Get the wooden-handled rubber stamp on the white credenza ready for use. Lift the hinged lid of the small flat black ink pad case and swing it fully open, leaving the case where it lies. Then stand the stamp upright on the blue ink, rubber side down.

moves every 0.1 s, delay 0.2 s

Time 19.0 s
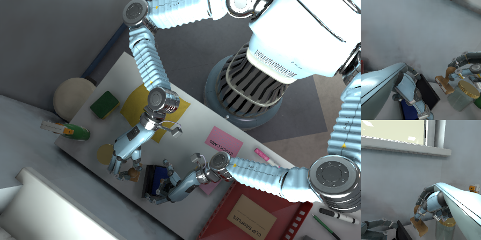C582 R461698239517577438413483454024t516569627i526610627m507610627r491564558l479562551e467685357 L477717231433558547548486586071t516475627i516345628m507431582r491437572l479440563e579635236

L496493498499498501500
L512481494498496502500
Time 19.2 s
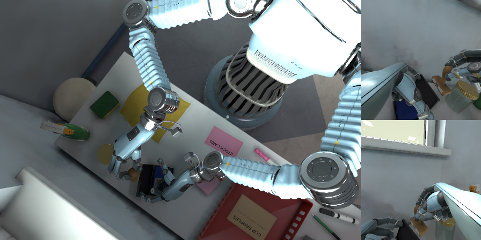C582 R461698239517577439413483454024t516569627i526610627m507610627r491564558l479562551e467685357 L472718232433558547548485586071t516475627i516345628m507431582r491437572l479440563e576637238

L528475491497494502500
L538476490497494501500
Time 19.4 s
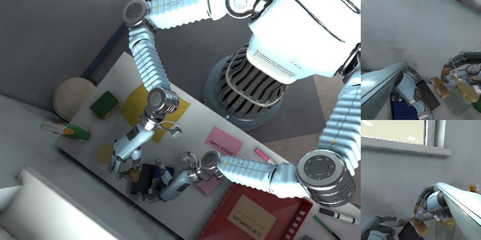C582 R461698239517577439413483454024t516569627i526610627m507610627r491564558l479562551e467685357 L471717231433557546548486587071t516475627i516345628m507431582r491437572l479440563e574636239

L543479489497494501500
L546483489496493502500e534485490
